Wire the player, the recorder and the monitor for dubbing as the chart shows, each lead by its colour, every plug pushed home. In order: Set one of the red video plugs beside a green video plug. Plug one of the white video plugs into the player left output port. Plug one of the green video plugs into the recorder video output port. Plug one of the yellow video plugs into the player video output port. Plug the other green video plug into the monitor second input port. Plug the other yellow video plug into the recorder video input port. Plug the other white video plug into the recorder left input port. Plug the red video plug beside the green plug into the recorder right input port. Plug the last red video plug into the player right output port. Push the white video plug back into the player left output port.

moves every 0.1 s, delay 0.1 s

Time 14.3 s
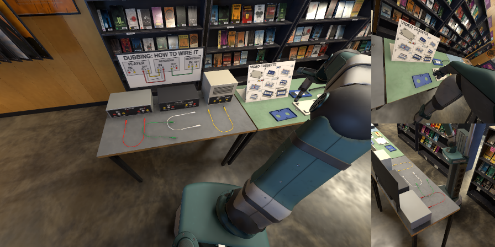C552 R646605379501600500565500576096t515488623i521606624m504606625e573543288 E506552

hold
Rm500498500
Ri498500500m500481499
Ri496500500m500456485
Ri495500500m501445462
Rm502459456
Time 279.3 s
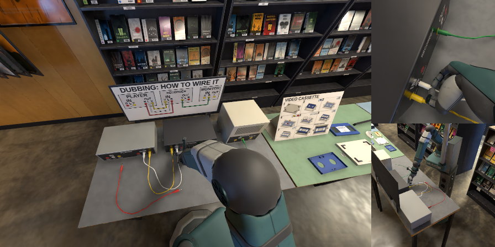C551 R487684334429559538566574510000t517536606i519553608m507544566e525557266 E557551

R498499508m500501498
R497499508
R497499508
R497499509
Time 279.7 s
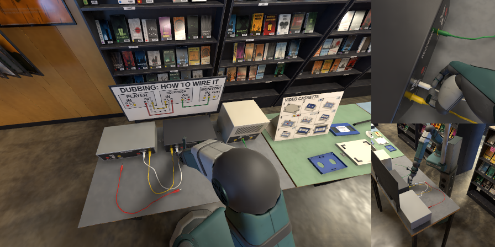C551 R488684334429559538567574510000t517536606i519553607m507545563e525558267 E557551

R497499509
R497500507
R497499507
hold
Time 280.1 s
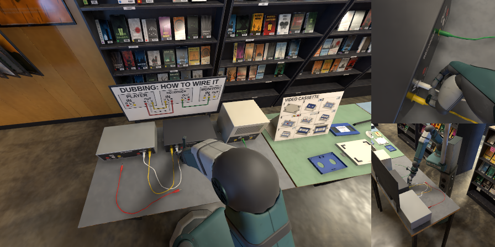C551 R488684335429559538567574510000t517536606i519553607m507545563e525558267 E557551

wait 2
R496499507
hold
R495498507
hold
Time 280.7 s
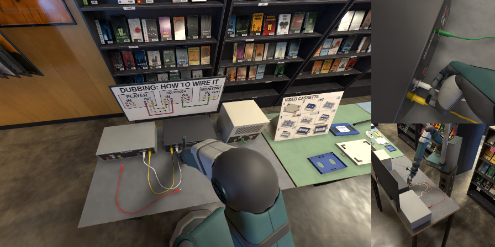C551 R487684335429559538566574509000t517536606i519553607m507545563e525558267 E557551

hold
hold
R497499505t501505498i501496498m500500501
R498499503t501500500i500502499m500501503
R499499501t501494502i499509500m500497507
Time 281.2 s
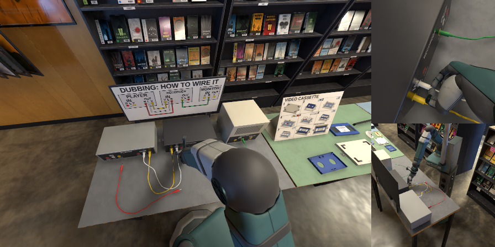C551 R487683335429559538566574509000t517536606i519553607m507545563e525558267 E557551

R500499500t500492501i498512500m500497508
Rt500491501i498511501m500499507
Rt500495500i499505501m500501505
Rt500499500
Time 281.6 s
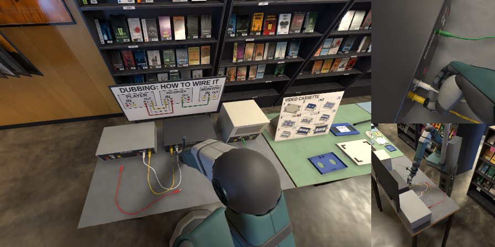C551 R487683335429559538566574510009t517529607i518565607m507543572e525557266 E557551

R500499499
R502495498500498499500
R504490497500497498500
R506486496499498498500
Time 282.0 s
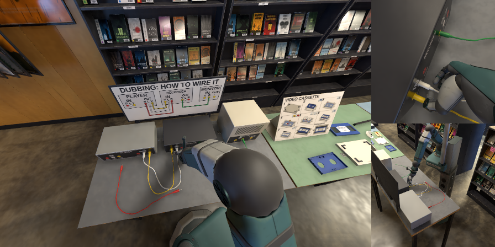C551 R488682334428559537567574511011t517528607i517566608m507544574e525557265 E557551

R507485496498499498500
R508485495498501499500
R509485493498503500500
R511485491497505500500
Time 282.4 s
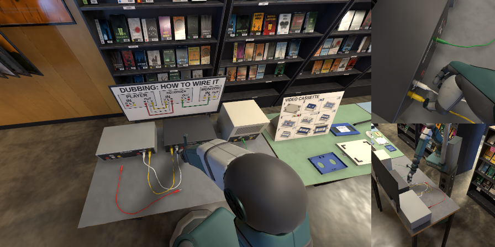C551 R491676332430561536568573509011t517528607i517566608m507544574e528553261 E557551

R512486489496506501500
R513489487495509501500
R514492485494510501500
R514495485492511500500
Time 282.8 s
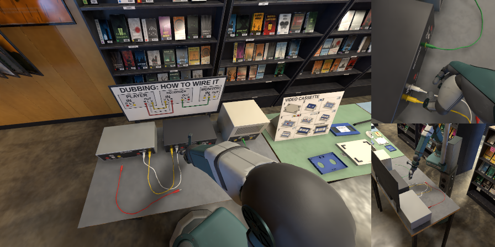C551 R496671328433563539568574498011t517528607i517566608m507544574e531548255 E557551

R514498485490511499500
R514499486488511498500
R513500487487511497500
R512500488487511496500
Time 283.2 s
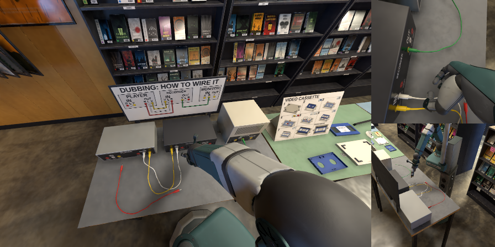C551 R502670321440570540567571477011t517528607i517566608m507544574e533546252 E557551

R511500489486511496500
R510501489486511495500
R510501489486511494500
R510502489486511494500
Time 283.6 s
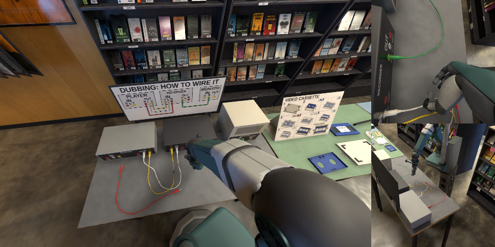C551 R507671317451580534565560454011t517528607i517566608m507544574e534546253 E557551

R510503489486510493500
R509503490486510493500
R509503491487509493500
R508503492488509493500
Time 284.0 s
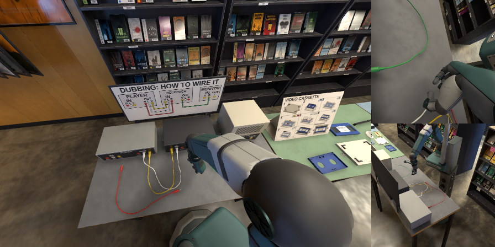C551 R511672312463590524562543434011t517528607i517566608m507544574e533549257 E557551

R507504492489508493500
R506504493489508493500
R506503494490507493500
R506503494491506494500
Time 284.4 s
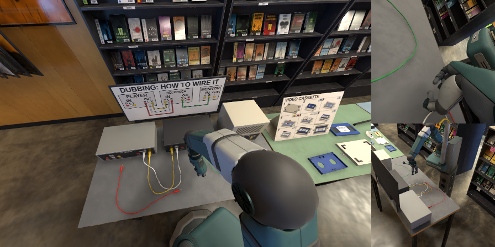C551 R514673309473595514557528423011t517528607i517566608m507544574e531552262 E557551

R506503494492506494500
R505503494493505494500
R504503495493504495500
R503503496494504495500
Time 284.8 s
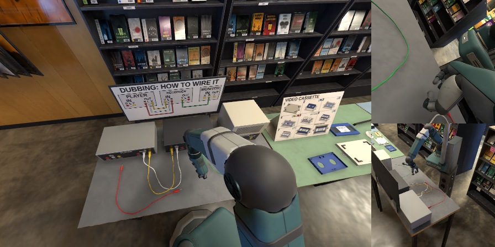C551 R517675306482598505552513416011t517528607i517566608m507544574e530556266 E557551

R503503496494504495500
R503503496495503496500
R503502497495503496500
R502501498
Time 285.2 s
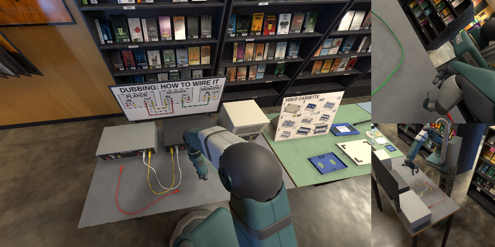C551 R519676304489599497548502412011t517528607i517566608m507544574e529560270 E557551

hold
hold
B496500499
B485500500
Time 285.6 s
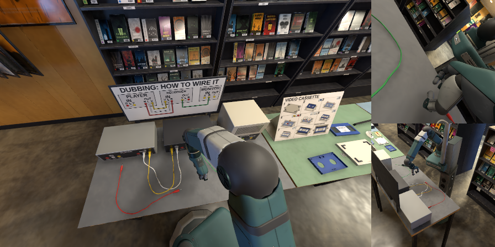C551 R519676304491599495547500412011t517528607i517566608m507544574e529561271 E557551

B469500500
B454500501
B445500501
B442500501
